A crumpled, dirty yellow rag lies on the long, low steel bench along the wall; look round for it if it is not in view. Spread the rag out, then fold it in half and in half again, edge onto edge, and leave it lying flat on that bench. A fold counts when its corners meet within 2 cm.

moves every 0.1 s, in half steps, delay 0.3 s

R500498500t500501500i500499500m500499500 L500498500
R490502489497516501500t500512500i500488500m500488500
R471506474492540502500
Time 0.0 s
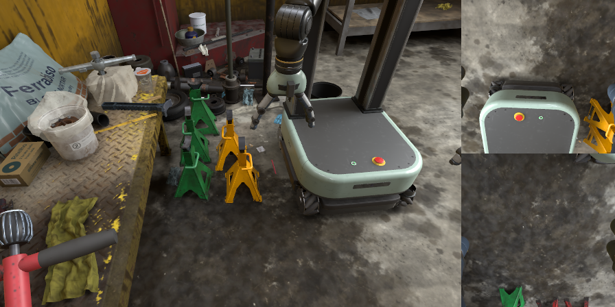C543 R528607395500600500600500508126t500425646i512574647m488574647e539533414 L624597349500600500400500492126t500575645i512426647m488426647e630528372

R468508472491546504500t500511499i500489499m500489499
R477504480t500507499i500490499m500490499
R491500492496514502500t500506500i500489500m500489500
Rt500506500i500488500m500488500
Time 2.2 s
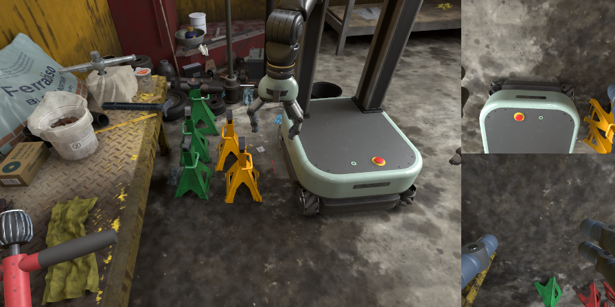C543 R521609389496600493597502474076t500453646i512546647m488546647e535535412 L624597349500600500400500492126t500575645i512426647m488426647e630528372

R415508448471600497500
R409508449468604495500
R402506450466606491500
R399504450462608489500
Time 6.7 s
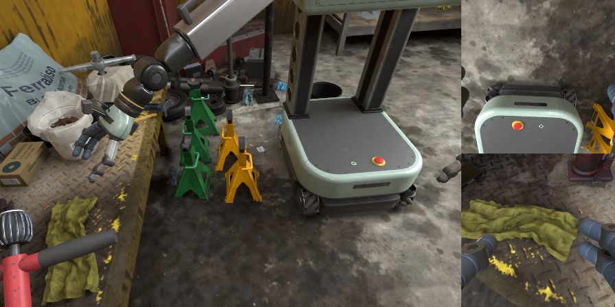C543 R415605360437562453440500580076t500453646i512546647m488546647e472558402 L624611349500600500400500492126t500575645i512426647m488426647e630542372

Re503506502 L500552500e500556500
Re503508502 L502554501e500556500
Re503506502 L502554501e500556500
Re503508502 L502556501e500558500
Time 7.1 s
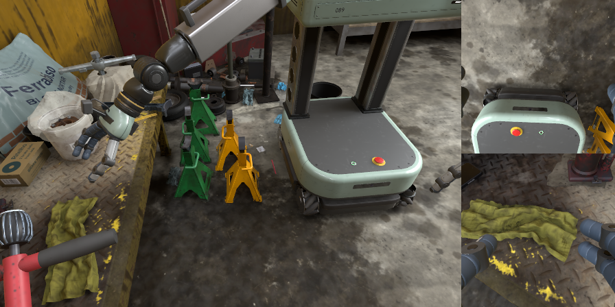C543 R415605360437562453440500580076t500453646i512546647m488546647e473559402 L624619349500600500400500492126t500575645i512426647m488426647e630550372

Re503508502 L501558498e498560499
Re503508502 L501558498e499560497
Re503508502 L500558500e499558497
Re502508501 L502554501e500556500
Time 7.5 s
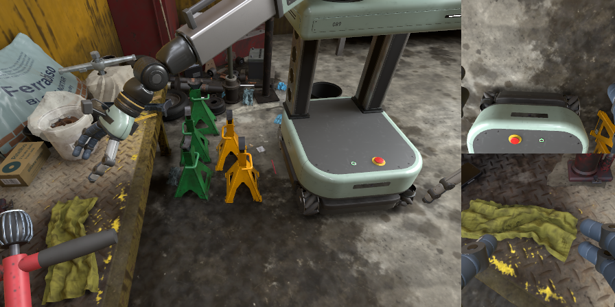C543 R415605360437562453440500580076t500453646i512546647m488546647e473560402 L624628349500600500400500492126t500575645i512426647m488426647e630559372

Re502508501 L502554501e500556500
Re502508501 L500554500e500556500
Re502508501 L500552500e500554500
Re502508501 L500550500e500552500
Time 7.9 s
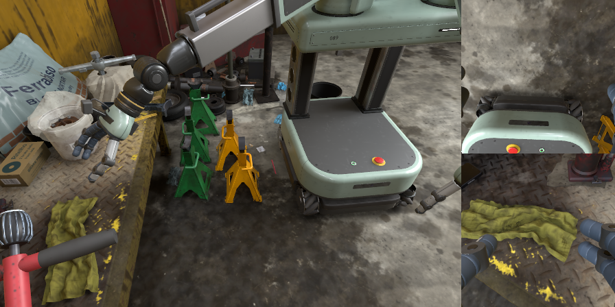C543 R415605360437562453440500580076t500453646i512546647m488546647e473561402 L624638349500600500400500492126t500575645i512426647m488426647e630569372

Re502510501 L500552500e500554500
Re502510501 L500554500e500556500
Re502510501 L501556498e501558498
Re502510501 L503556499e500558500
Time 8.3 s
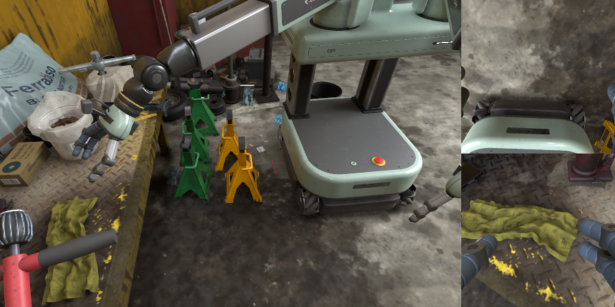C543 R415605360437562453440500580076t500453646i512546647m488546647e473563403 L624647349500600500400500492126t500575645i512426647m488426647e630578372

Re502510501 L502556501e500556500
Re502510501 L502554501e500556500
Re502510501 L500552500e500554500
Re502510501 L500552500e500554500
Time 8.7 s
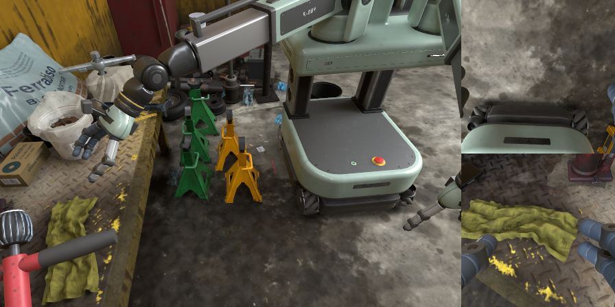C543 R415605360437562453440500580076t500453646i512546647m488546647e474564403 L624657349500600500400500492126t500575645i512426647m488426647e630588371

Re500510500 L500550500e500552500
Re500510500 L500548500e500550500
Re500510500 L500544500e500546500
Re500510500 L500542500e502544501
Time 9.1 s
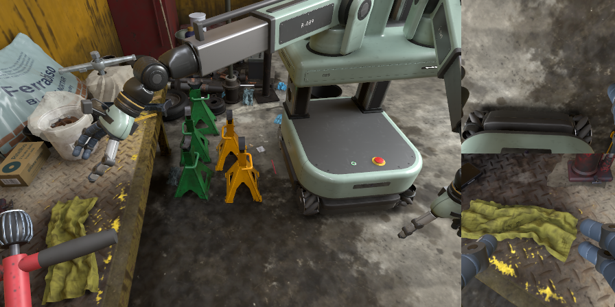C543 R415605360437562453440500580076t500453646i512546647m488546647e474566403 L624666349500600500400500492126t500575645i512426647m488426647e630597372

Re500508500 L502540501e503540499
Re500508500 L502538501e500538500
Re500508500 L502536501e500536500
L500532500
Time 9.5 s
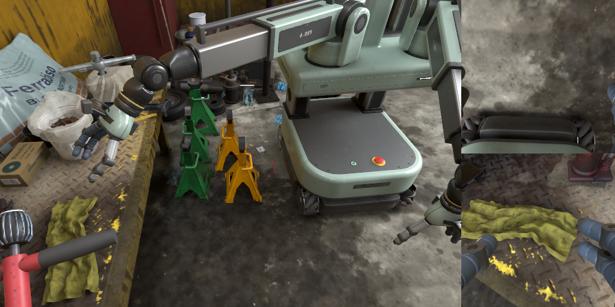C543 R415605360437562453440500580076t500453646i512546647m488546647e474567403 L624674349500600500400500492126t500575645i512426647m488426647e630605372

Re500506500 L500528500e500530500
L500526500
R500502500e500508500 L500524500e500526500
L501518498
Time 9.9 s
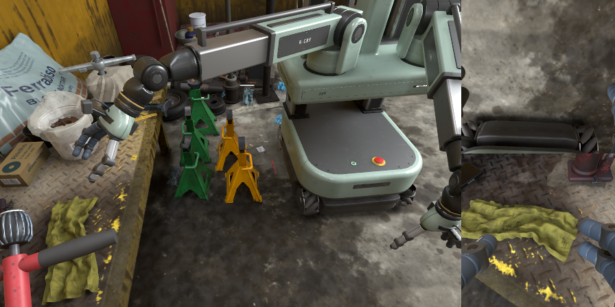C543 R415605360437562453440500580076t500453646i512546647m488546647e474568403 L624680349500600500400500492126t500575645i512426647m488426647e630611372

L501516498
Re502502501 L500512500e500512500
Re502504501 L500510500e500510500
hold
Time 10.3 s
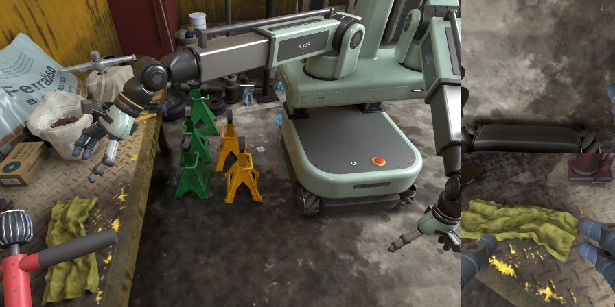C543 R415605360437562453440500580076t500453646i512546647m488546647e474569403 L624684349500600500400500492126t500575645i512426647m488426647e630615372

hold
hold
hold
R503502499 L502504501
